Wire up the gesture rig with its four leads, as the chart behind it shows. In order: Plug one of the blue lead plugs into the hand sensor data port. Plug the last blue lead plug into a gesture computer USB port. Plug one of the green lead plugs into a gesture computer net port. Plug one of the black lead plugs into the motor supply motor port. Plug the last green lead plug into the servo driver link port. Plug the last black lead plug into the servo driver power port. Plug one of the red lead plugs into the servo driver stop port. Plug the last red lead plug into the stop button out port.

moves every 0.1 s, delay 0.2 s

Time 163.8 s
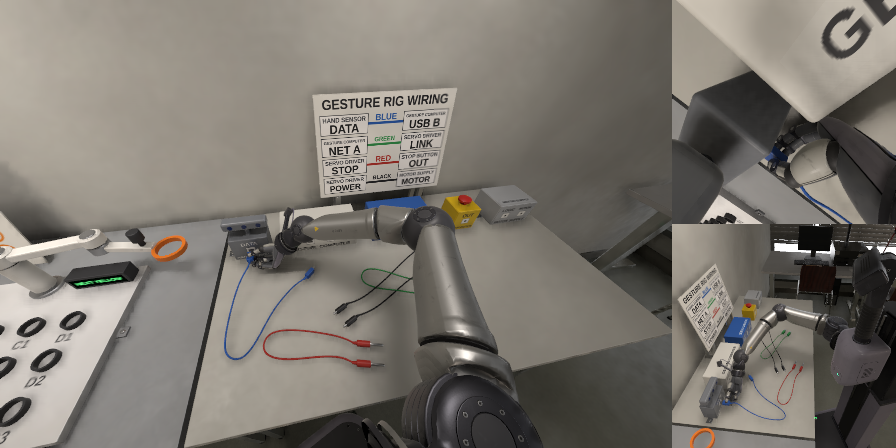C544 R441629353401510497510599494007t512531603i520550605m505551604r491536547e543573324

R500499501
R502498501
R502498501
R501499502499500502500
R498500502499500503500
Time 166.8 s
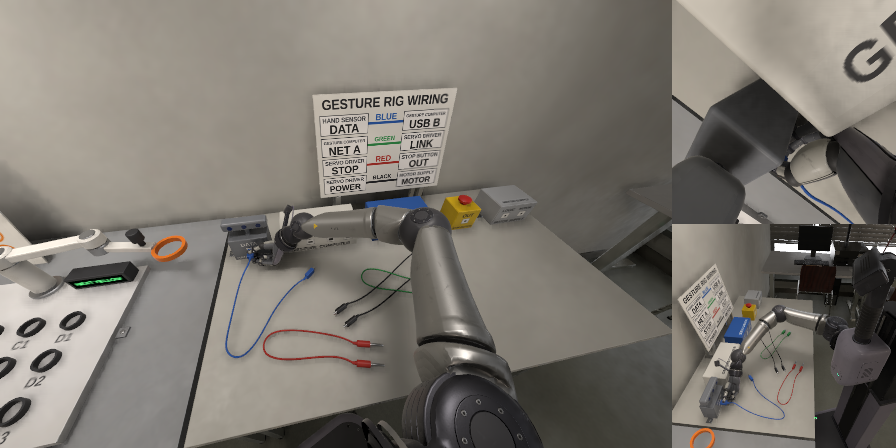C544 R441629356401510497511599494006t512531604i519549605m505550605r491537547e542574324

R499500499t505525488i498486494m499488494
Rt502509497i500495498m500496498
R499500499t500499500i501501500m501501500
Rt501498500i501502500m501502500
Rt501497500i500504500m500503500
Rt501497500i500504500m500504500
Rt500494500i500504500m500505500r500499504
Rm500506500r500497505
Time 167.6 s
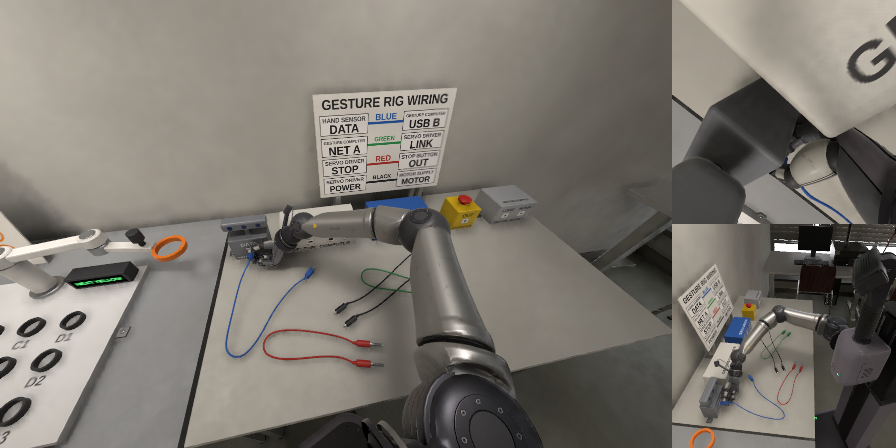C544 R441629356401511497511599494013t512527604i519553605m505552605r491537547e542574324

R501500499m500506501r500498506
R504500498i501501500m500506501r500499504
R508499498m500506501r500500503e506495499
R513498497t500500501r500500502
R517497496500500499500m500505501
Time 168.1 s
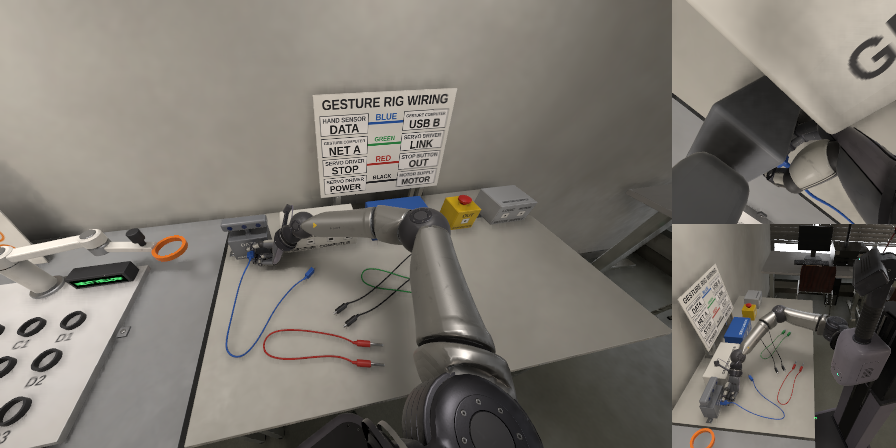C544 R441629356401511497511599494021t512522604i519556605m505555605r492534553e542574325

R518490490503499491500
R517481484506498481500
R515470476509498472500m500498500
R515467472511499466500m500496500
R514469475511499466500
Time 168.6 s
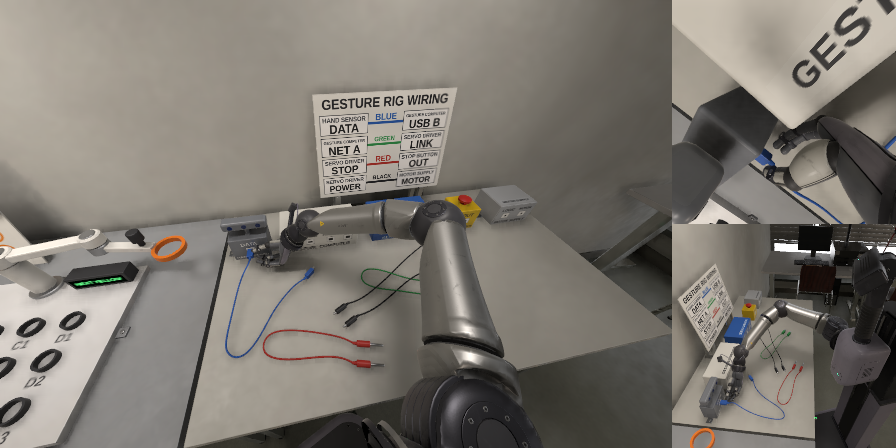C544 R447626353402519496519598497024t512522605i520556605m505561606r492534555e546567323

R511475480510500470500
R506484488507500480500
hold
hold
R500499499
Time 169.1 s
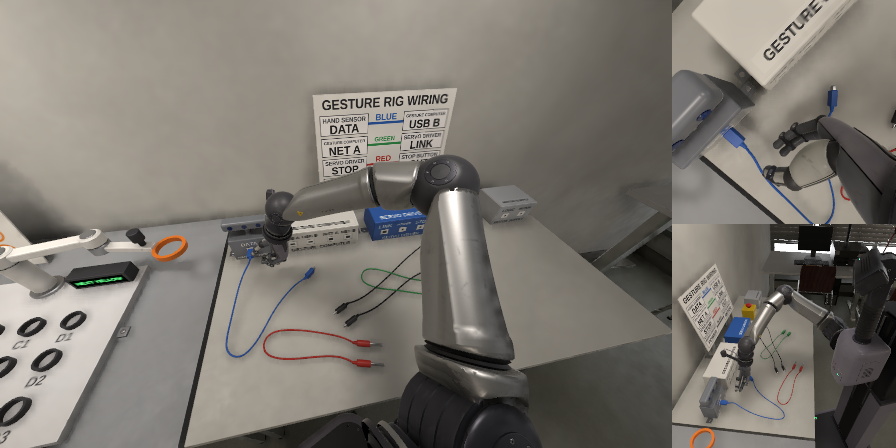C544 R453616344418558500558581510022t512522605i520556605m505557606r492534555e538544317

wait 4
R499500498
R498500498
hold
hold
hold
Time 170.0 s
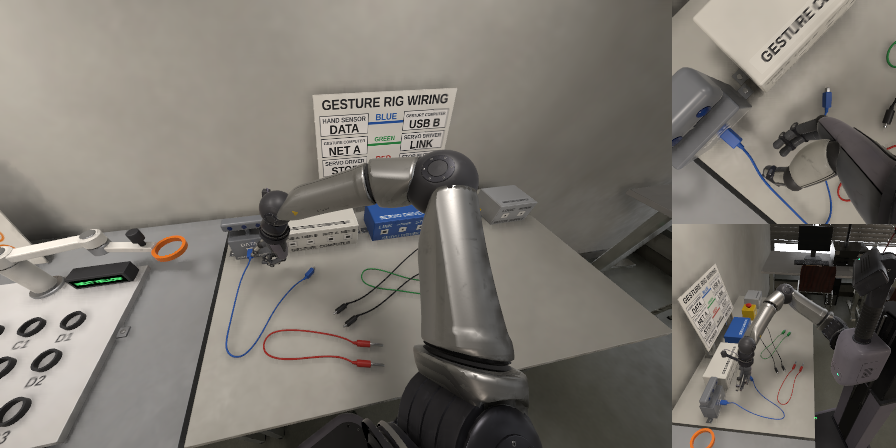C544 R453616343420560501560579511022t512522605i520556605m505557606r492534555e537543317

hold
R504495498501506491500i500501501
R509492497502513482500
R515492496502520472500
R520495496501523467500
R526502496498525464500
